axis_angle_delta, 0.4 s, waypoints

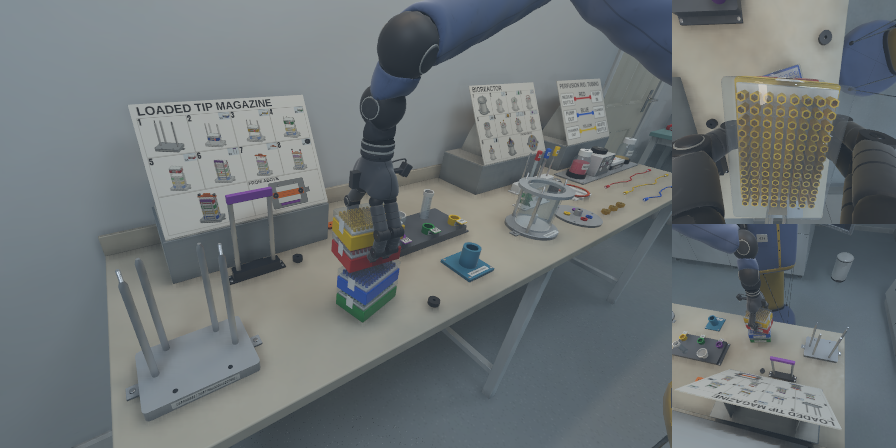R 670 -173 173, 1 0 -100, -85 52 -1, 76, tips 0 -51 177, 15 48 178, -15 48 178. Base. Camera 433 357 542, 44 -74 -50, -85 -53 4

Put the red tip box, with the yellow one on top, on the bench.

position: 2.6 2.0 2.0; rotation: 0.00 0.01 -1.00 27.0; gripper: 6.1; thumb: 0.0 2.2 -0.4; index: 0.0 -1.7 -0.3; middle: 0.0 -1.8 -0.3
base: 0.0 0.0 0.0
